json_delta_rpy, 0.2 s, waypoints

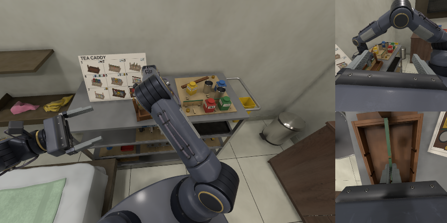R 613 -178 71, 0 -1 -100, 99 -16 0, 5. L 364 97 329, 11 -99 -7, -98 -9 -20, 110. Base. Camera 43 -29 691, 58 -25 -77, -39 -92 0

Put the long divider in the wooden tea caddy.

{"right": {"position": {"x": -0.3, "y": -0.1, "z": -5.8}, "grip": 0.00}, "left": {"position": {"x": 0.0, "y": -0.1, "z": 0.0}, "rotation": {"roll": 0.0, "pitch": -0.1, "yaw": 0.0}}}
